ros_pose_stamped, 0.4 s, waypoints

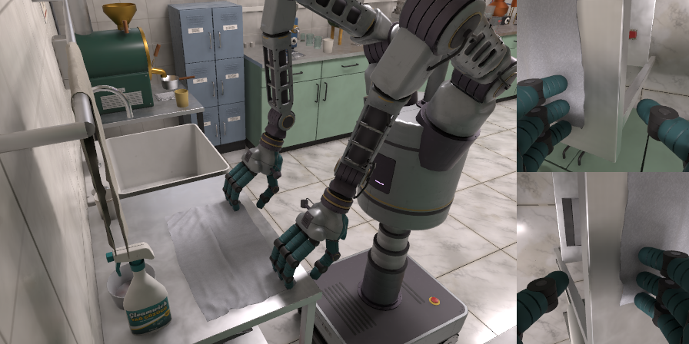R 585 -212 863, 40 0 -92, 92 0 40, 96, tips 0 -63 232, 37 60 234, 0 60 234, -37 60 235. L 587 191 864, 41 1 -91, -91 0 -41, 95, tips 0 63 232, 37 -60 234, 0 -60 234, -37 -60 235. Camera 1034 856 1695, -36 -78 -52, -91 42 0
right_pose: {position: {x: 0.5851, y: -0.2118, z: 0.8634}, orientation: {x: 0.692, y: 0.693, z: 0.144, w: 0.144}}
right_gripper: {position: 0.0956}
right_thumb: {thumb_x: 0.0000, thumb_y: -0.0634, thumb_z: 0.2318}
right_index: {index_x: 0.0368, index_y: 0.0604, index_z: 0.2344}
right_middle: {middle_x: 0.0000, middle_y: 0.0605, middle_z: 0.2344}
right_ring: {ring_x: -0.0368, ring_y: 0.0605, ring_z: 0.2348}
left_pose: {position: {x: 0.5873, y: 0.1912, z: 0.8637}, orientation: {x: -0.694, y: 0.690, z: -0.144, w: 0.149}}
left_gripper: {position: 0.0952}
left_thumb: {thumb_x: 0.0000, thumb_y: 0.0631, thumb_z: 0.2318}
left_index: {index_x: 0.0368, index_y: -0.0602, index_z: 0.2343}
left_middle: {middle_x: 0.0000, middle_y: -0.0604, middle_z: 0.2344}
left_ring: {ring_x: -0.0368, ring_y: -0.0604, ring_z: 0.2348}

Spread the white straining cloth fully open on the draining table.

right_pose: {position: {x: 0.5852, y: -0.2116, z: 0.8612}, orientation: {x: 0.692, y: 0.693, z: 0.144, w: 0.144}}
right_gripper: {position: 0.0962}
right_thumb: {thumb_x: 0.0000, thumb_y: -0.0637, thumb_z: 0.2319}
right_index: {index_x: 0.0369, index_y: 0.0607, index_z: 0.2344}
right_middle: {middle_x: 0.0000, middle_y: 0.0607, middle_z: 0.2344}
right_ring: {ring_x: -0.0369, ring_y: 0.0608, ring_z: 0.2348}
left_pose: {position: {x: 0.5872, y: 0.1909, z: 0.8612}, orientation: {x: -0.693, y: 0.690, z: -0.145, w: 0.148}}
left_gripper: {position: 0.0958}
left_thumb: {thumb_x: 0.0000, thumb_y: 0.0635, thumb_z: 0.2319}
left_index: {index_x: 0.0369, index_y: -0.0596, index_z: 0.2343}
left_middle: {middle_x: 0.0000, middle_y: -0.0606, middle_z: 0.2344}
left_ring: {ring_x: -0.0369, ring_y: -0.0597, ring_z: 0.2348}
